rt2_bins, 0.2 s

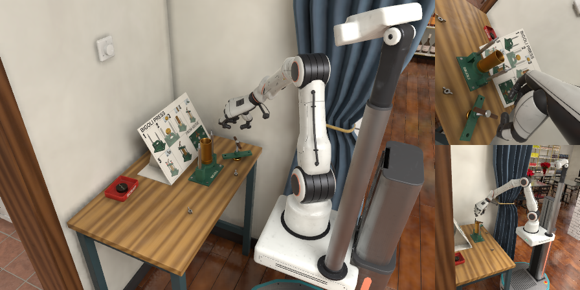R 504 -414 1035, 16 -32 -93, 91 41 1, 24, tips 24 35 155, 24 97 157, 9 62 106, -14 57 94, -30 55 85. Base. Camera -30 911 1889, 36 -75 -55, -90 -43 0

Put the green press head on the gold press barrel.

0 123 118 102 129 128 126 213 128 128 128 128 128 128 128 128 128 128 128 128 128 128 128 128 128 128
